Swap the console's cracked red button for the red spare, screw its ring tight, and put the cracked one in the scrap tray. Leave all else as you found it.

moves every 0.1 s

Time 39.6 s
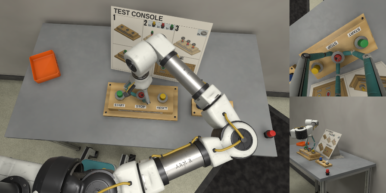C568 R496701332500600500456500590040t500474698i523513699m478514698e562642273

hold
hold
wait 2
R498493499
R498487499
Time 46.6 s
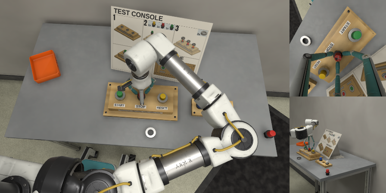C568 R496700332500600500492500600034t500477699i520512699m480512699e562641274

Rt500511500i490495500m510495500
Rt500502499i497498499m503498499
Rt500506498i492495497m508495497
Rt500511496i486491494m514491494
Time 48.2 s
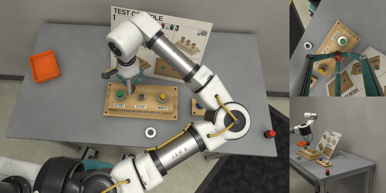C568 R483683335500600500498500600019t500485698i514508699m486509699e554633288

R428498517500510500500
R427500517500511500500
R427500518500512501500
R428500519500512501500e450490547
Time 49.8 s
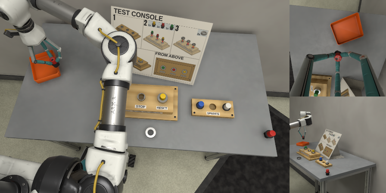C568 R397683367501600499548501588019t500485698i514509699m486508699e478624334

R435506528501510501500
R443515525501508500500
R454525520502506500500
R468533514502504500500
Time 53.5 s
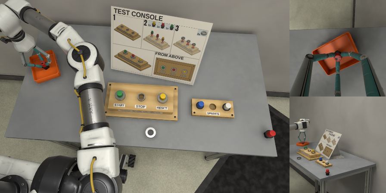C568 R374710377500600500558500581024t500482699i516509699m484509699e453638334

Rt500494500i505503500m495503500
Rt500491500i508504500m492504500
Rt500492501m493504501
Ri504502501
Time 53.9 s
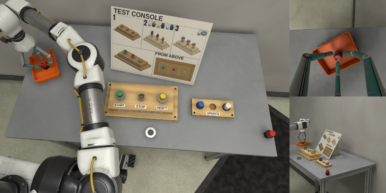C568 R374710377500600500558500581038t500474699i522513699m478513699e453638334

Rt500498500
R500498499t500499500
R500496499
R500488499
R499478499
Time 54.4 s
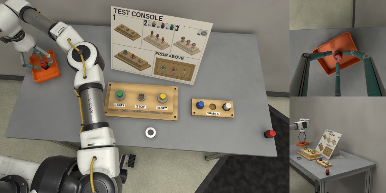C568 R374709377500600500558500581045t500471700i525514700m476514700e453637334

R500465499
R502455497500501500500
R515451491500502500500
R530453485500504500500
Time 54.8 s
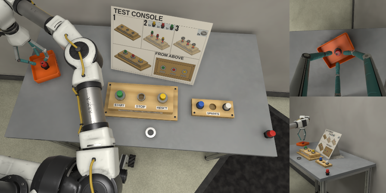C568 R375699377500600500558500581045t500471700i525514700m476514700e454631334

R548466477500506500500e559479502
R560481471500507500500
R567492467499508500500
R569498465499508500500
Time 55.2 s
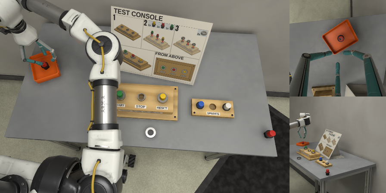C568 R391689369500600501564499577045t500471700i525514700m476514700e474625334

R570500465499509500500
R570501465499509499500
R570501465499510499500
R569501466499510499500
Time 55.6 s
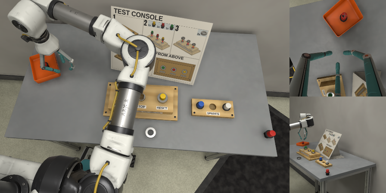C568 R413689359499600501571500570045t500471700i525514700m476514700e498626331

R569501467499510499500
R570501468499510499500e568502467
R570500469499511499500
R571500470499511500500
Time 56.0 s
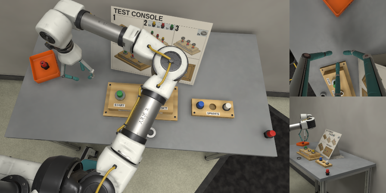C568 R436690350500600501578499562045t500471700i525514700m476514700e520626321

R571499471499511500500
R572499473499511500500
R572499475499511499500
R572499477499511499500
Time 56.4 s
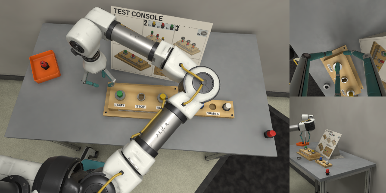C568 R458690342499600501585500552045t500471700i525514700m476514700e540629306

R572499478499512499500e550510438
R573499478499512499500e547509433
R573498478499512499500e542509431
R573498478499512499500e537511430
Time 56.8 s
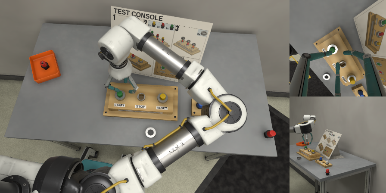C568 R482690335499600500591500541045t500471700i525514700m476514700e555632287

R573498478499512499500e532511429
R573499478500512499500
R573498478500512499500
R573498478500512499500
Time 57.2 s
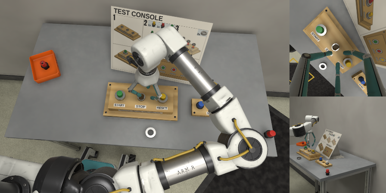C568 R505689329499600500596500529045t500471700i525514700m476514700e564635265

R573498478500512499500
R573499479500512499500
R573498479500512499500
R573498478500512499500
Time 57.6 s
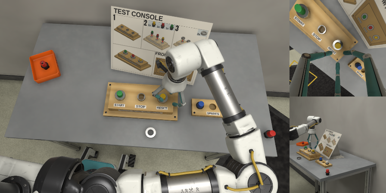C568 R528689323499600501599500516045t500471700i525514700m476514700e567639246

R574498478499512499500
R574498478499511499500
R574498478500511499500
R573499478500511499500
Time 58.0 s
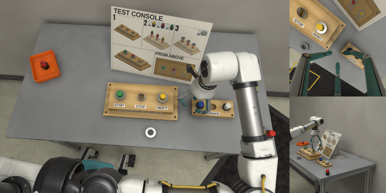C568 R549689317500600500600500505045t500471700i525514700m476514700e567642233

R573498478500511499500
R573498478500511499500
R573498478500511499500
R573498478500510499500
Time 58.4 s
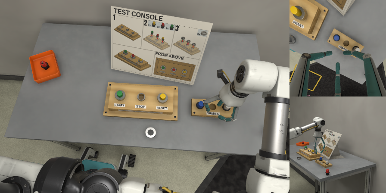C568 R575689310499600500600501492045t500471700i525514700m476514700e567643225

R573498478500510499500
R573499478500510499500
R573498478500510499500
R574498478500509499500
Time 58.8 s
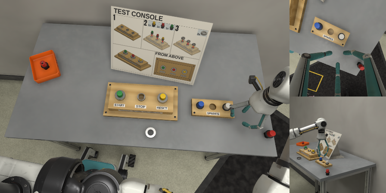C568 R598689304499600500598501481045t500471700i525514700m476514700e566643225

R573498478500508499500
R572499479500508498500
R569503480500508498500
R563507481500507498500
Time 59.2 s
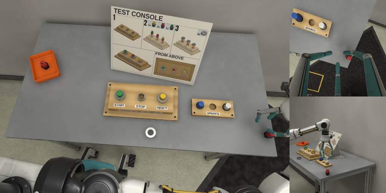C568 R619689299499600500596501474045t500471700i525514700m476514700e567642231

R551516484
R538524488
R523527492499501498500
R513525496
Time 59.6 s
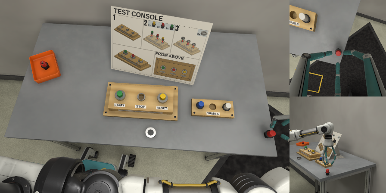C568 R636696294499600500595501469045t500471700i525514700m476514700e568641237

R505517498500501499500
R501509499
hold
hold
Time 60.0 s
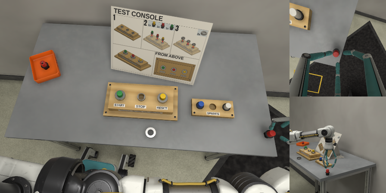C568 R638700293500600500595500468045t500471700i525514700m476514700e568642238

hold
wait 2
R497498499
R496498500
hold
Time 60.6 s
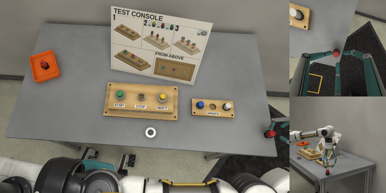C568 R637700294500600500595500468045t500471700i525514700m476514700e568642237

hold
hold
R498498499
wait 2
R497505498
R496512497
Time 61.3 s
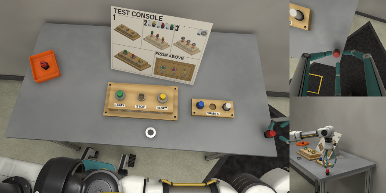C568 R637701294500600500595500468045t500471700i525514700m476514700e568642237

R495519496
R495521496
R495520496
R495516497
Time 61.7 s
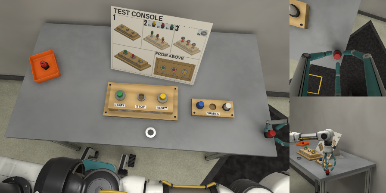C568 R636708293500600500595500468045t500471700i525514700m476514700e567643234

R496510497
hold
hold
hold
hold
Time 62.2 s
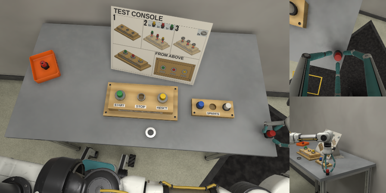C568 R636710292500600500595500468045t500471700i525514700m476514700e567644233

Rt500503500i497498500m503498500
Rt500509500i492496500m507496500
Rt500512500i489494500m511494500
Rt500512500i489494500m511494500
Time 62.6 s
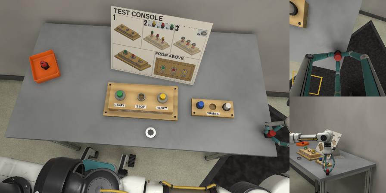C568 R636710292500600500595500468024t500482700i516509700m484509700e567644233

Rt500503499i495497499m504498499
Rt500507497i490494496m509495496
Rt500512495i484491493m515491493
Rt500514495i483490492m517490493
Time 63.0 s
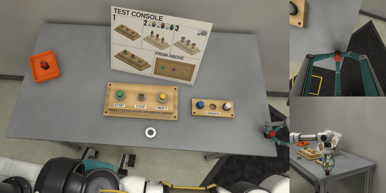C568 R636710292500600500595500468020t500484698i514508699m486508699e567644233

R498497500t500513496i484490493
R499489500t500512496
R499479500
R498466499
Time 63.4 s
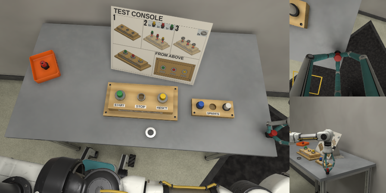C568 R636707292500600500595500468019t500484698i514508699m486508699e567643233

R497455499
R492445501
R484440503
R468445508500501500500
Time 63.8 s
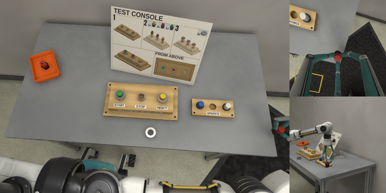C568 R633691293500600501595500468019t500484698i514508699m486508699e568642235

R452456512
R439472516499502500500
R432485518499502500500
R428493519
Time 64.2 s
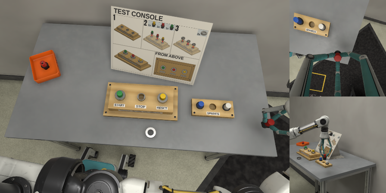C568 R616682298501600500594499466019t500484698i514508699m486508699e567641230

R426497519500502501500
R426499519500502501500
R426499520500502501500
R426500520500502501500t500512497i483491494
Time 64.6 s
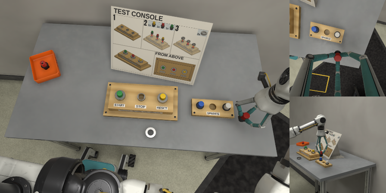C568 R594682304502600500593498464019t500484698i514508699m486508699e566642225

R426499521500502502500
R426499520500503502500
R426499520
R426499520500502501500
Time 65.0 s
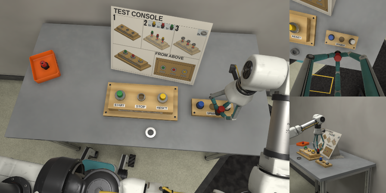C568 R574682310501600500593499462019t500484699i513508699m486508699e567642227

R426499519500502501500
R426499520500502501500
R427499519501502501500e502499529
R427498519501502501500e502498534
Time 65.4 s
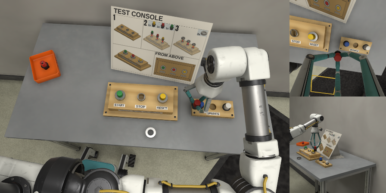C568 R549682317501600500592499460019t500484699i513508699m486508699e568642236

R427498519500502501500e501496538
R427498519500502501500
R427499520500502501500
R427499519500502500500
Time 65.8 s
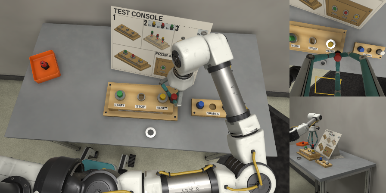C568 R526682323500600500591500458019t500484699i513508699m486508699e567641249

R428498519500502500500
R431499518
R436500517500501501500e487494549
R446505514e488498540
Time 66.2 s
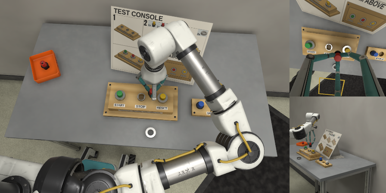C568 R506682329501600500590499456019t500484699i513508699m486508699e563639268

R457511511e490500530
R471517507
R482519504
R491514501
